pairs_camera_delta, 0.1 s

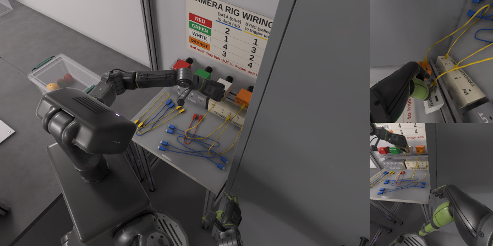R 111 300 952, -43 10 90, 71 -57 41, 96, tips 15 -12 123, 21 106 124, 4 106 125, -13 107 122, -28 104 102. L 159 -124 1206, 42 -3 91, -80 -48 36, 0, tips 17 -38 123, 16 -58 125, 7 -45 62, -10 -43 56, -22 -42 51. Base. Camera 1085, -1 -58 -81

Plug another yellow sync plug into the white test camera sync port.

R: position x=+0 y=+0 z=+0 | L: position x=+1 y=-1 z=+2 rotation rx=+0.0 ry=-0.1 rz=-0.1 thumb thumb_x=+0 thumb_y=+2 thumb_z=+0 index index_x=+0 index_y=-2 index_z=+0 middle middle_x=+0 middle_y=+0 middle_z=+0 ring ring_x=+0 ring_y=+0 ring_z=+0 little little_x=+0 little_y=+0 little_z=+0 | base forward=+0 left=+0 turn_left=+0.0
